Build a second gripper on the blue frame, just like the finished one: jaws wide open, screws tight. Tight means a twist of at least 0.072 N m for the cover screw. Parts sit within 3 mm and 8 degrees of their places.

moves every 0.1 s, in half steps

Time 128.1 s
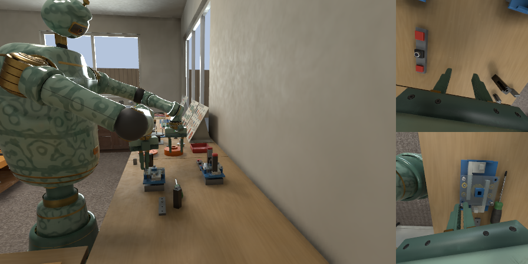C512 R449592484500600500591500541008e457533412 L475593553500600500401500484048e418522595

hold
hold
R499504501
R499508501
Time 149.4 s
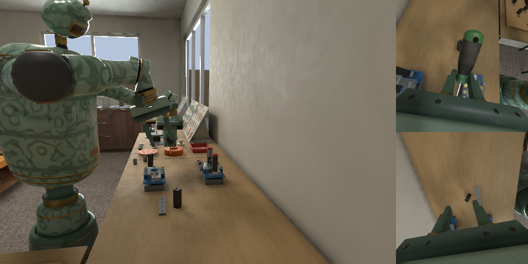C512 R477549429532594509409533474053e436502355 L474566489508577437401500488026e430532580

R499472583508430480500 L469494531475502497500
R496478583511430483500 L480504514484502499500
R498480582513430484500 L493502504
R499484586514430486500
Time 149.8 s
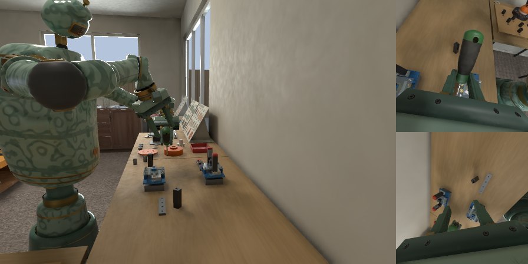C512 R476544447532589533438546437053e440506359 L471567492508571430401500489026e421535586

R498488591515430487500
R492492591518430490503
R488494586520430491500
R486502582520432494496
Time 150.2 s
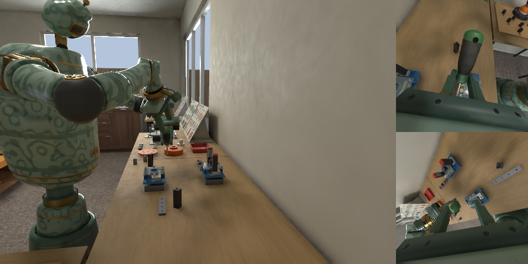C512 R474542466515582556480558421056e446513366 L471567492508571430401500489026e421535586

R488508578520436497500
R492516559517448500500
R495522537514462500500
R497516514508478500500
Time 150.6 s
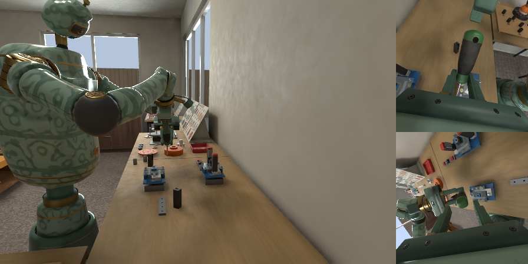C512 R473546477493575566507566426051e450521375 L471567492508571430401500489026e421535586

hold
R497500500
hold
R499502504
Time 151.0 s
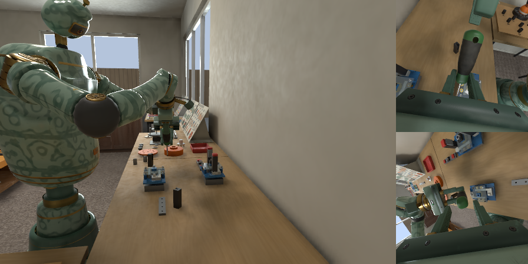C512 R473546477493574566509567426051e450522375 L471567492508571430401500489026e421535586

R497518517
R495536534
R492550548
R489556554
